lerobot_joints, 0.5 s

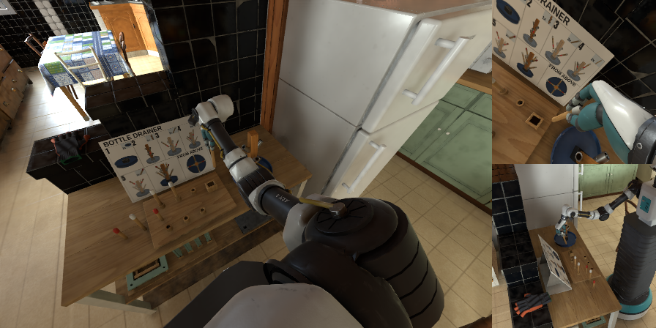R joints 41 16 71 18 -87 3, 597 -338 222, -19 13 -97, 98 -8 -20, 4, tips 15 36 124, 24 52 126, 6 58 125, -10 40 58, -21 40 53. Torso joints 457. Base. Head -42 48. Camera 51 -56 777, 50 -44 -75, -67 -75 0
{"j1.pos": 41.2, "j2.pos": 15.5, "j3.pos": 70.9, "j4.pos": 17.9, "j5.pos": -86.9, "j6.pos": 2.7, "grip.pos": 4, "thumb_x.pos": 15.1, "thumb_y.pos": 35.8, "thumb_z.pos": 124.4, "index_x.pos": 23.7, "index_y.pos": 52.1, "index_z.pos": 125.7, "middle_x.pos": 6.0, "middle_y.pos": 57.6, "middle_z.pos": 125.5, "ring_x.pos": -9.8, "ring_y.pos": 40.4, "ring_z.pos": 58.0, "little_x.pos": -21.3, "little_y.pos": 40.1, "little_z.pos": 52.7, "t1.pos": 457.3, "forward.pos": 0.0, "left.pos": 0.0, "turn_left.pos": 0.0, "pan.pos": -41.7, "tilt.pos": 48.3}

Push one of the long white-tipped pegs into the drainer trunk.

{"j1.pos": 50.2, "j2.pos": 30.1, "j3.pos": 54.2, "j4.pos": 34.9, "j5.pos": -82.3, "j6.pos": 3.8, "grip.pos": 0, "thumb_x.pos": 16.1, "thumb_y.pos": 47.5, "thumb_z.pos": 120.8, "index_x.pos": 22.2, "index_y.pos": 46.7, "index_z.pos": 123.6, "middle_x.pos": 6.2, "middle_y.pos": 50.6, "middle_z.pos": 122.5, "ring_x.pos": -10.7, "ring_y.pos": 43.2, "ring_z.pos": 55.6, "little_x.pos": -21.6, "little_y.pos": 41.9, "little_z.pos": 50.8, "t1.pos": 457.3, "forward.pos": 0.0, "left.pos": 0.2, "turn_left.pos": 0.0, "pan.pos": -41.7, "tilt.pos": 48.3}
